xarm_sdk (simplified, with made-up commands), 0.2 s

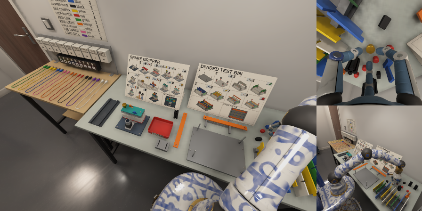R 547 -323 852, -1 -1 -100, 98 21 -1, 38, tips 0 -27 146, 23 14 146, -24 14 147. Base. Camera 14 177 1477, 63 22 -75, 33 -94 0
arm.set_servo_cartesian([546.9, -322.7, 852.0, -179.4, 0.6, 102.0])
arm.set_gripper_position(229)
arm.move_thumb(0.0, -26.9, 146.1)
arm.move_index(23.1, 13.9, 146.1)
arm.move_middle(-23.8, 13.9, 146.5)
base.move(0.0, 0.0, 0.0)

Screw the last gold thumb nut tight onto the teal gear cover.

arm.set_servo_cartesian([545.3, -317.5, 849.8, -179.7, 0.6, 102.2])
arm.move_thumb(0.0, -27.0, 146.1)
arm.move_index(23.2, 14.0, 146.0)
base.move(0.1, -0.2, 0.0)
